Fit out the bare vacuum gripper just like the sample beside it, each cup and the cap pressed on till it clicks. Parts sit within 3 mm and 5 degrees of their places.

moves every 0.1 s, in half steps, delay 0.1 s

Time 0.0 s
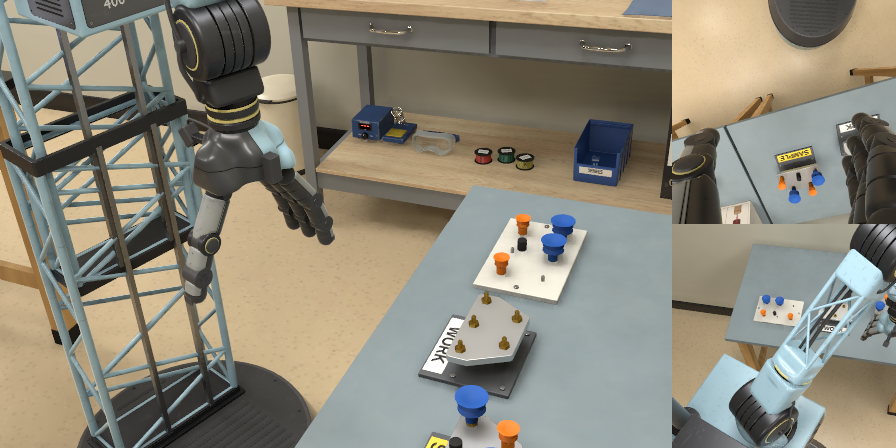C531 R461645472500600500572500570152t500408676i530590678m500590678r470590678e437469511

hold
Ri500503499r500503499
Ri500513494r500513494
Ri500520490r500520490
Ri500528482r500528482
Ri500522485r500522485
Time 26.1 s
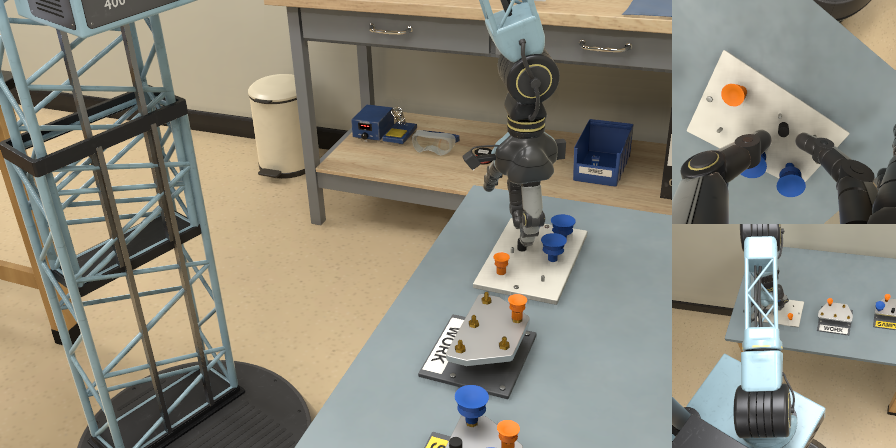C531 R562701565500600500493500600028t500473676i530624657m500524678r470624657e517524566

R498512501t500502500i500501500m500499500r500501500
R498512501t500501500m500502501
R500510500
R500510500
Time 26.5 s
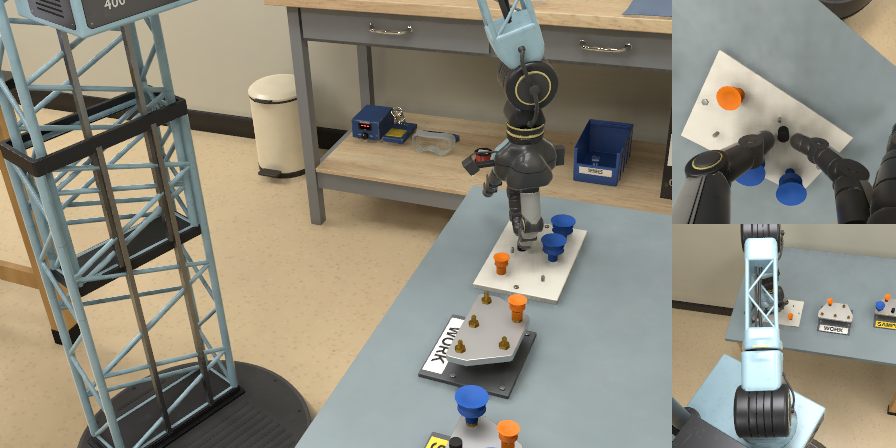C531 R562704565500600500493500600021t500476676i530624658m500521678r470624658e518527566

R500512500
R499512498
R499510498
R497506499
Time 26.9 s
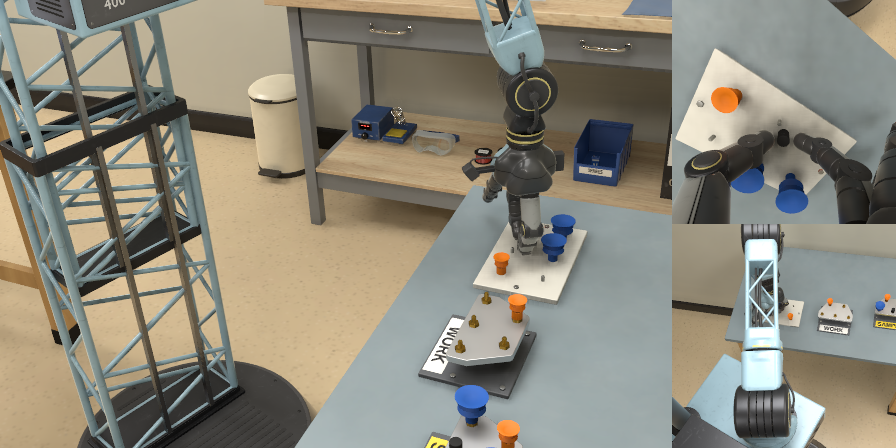C531 R562706564500600500493500600023t500476676i530623658m500522678r470623658e518529566

R498504501
hold
hold
hold
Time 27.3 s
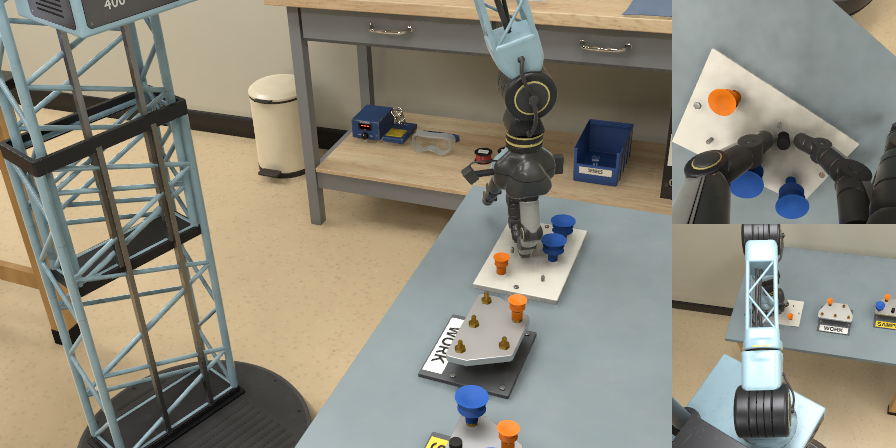C531 R562707565500600500493500600023t500476676i530623658m500522678r470623658e518530566

R500500500
R503500501
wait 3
Rt500503500m500496500
Rt500505500m500495500
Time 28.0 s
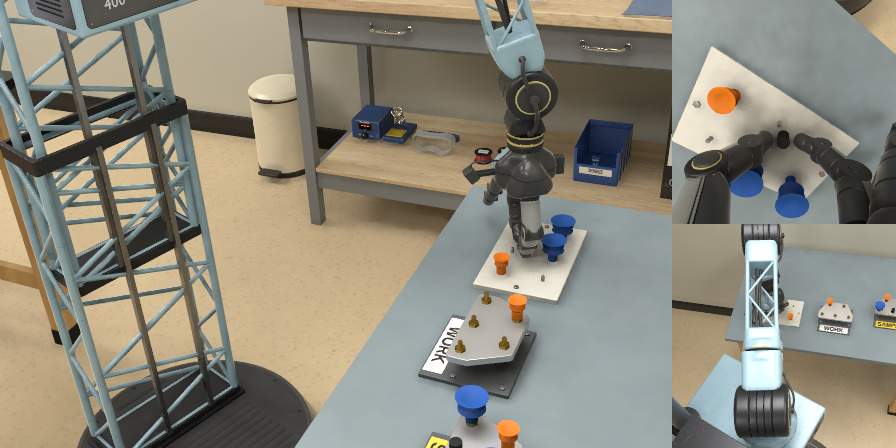C531 R562707565500600500493500600023t500476676i530623658m500522678r470623658e518530566

Rm500494500
Rt500505500m500494500
Rt500505500m500494500
Rt500502499i500501499m500496498r500501499
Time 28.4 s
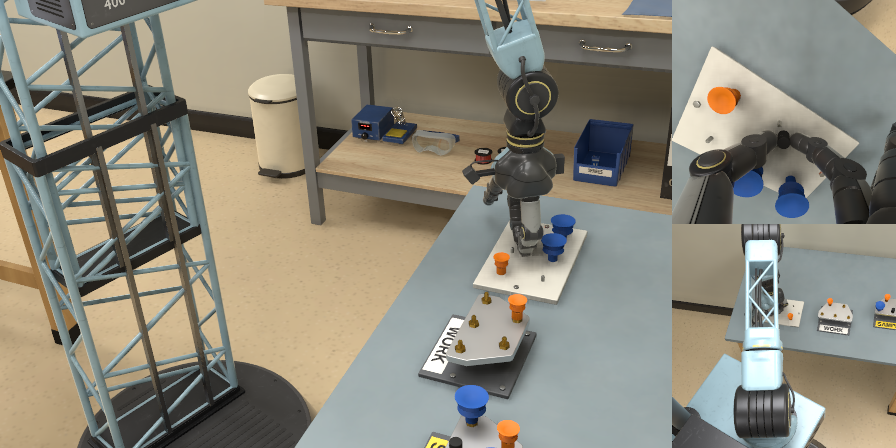C531 R562707565500600500493500600013t500480676i530623658m500517679r470623658e518530566

Rt500507497i500499501m500487494r500499501
Rt500512494i500495504m500479490r500495504
Rt500515494i500491507m500478490r500491507
Rt500515494i500491507m500478490r500491507
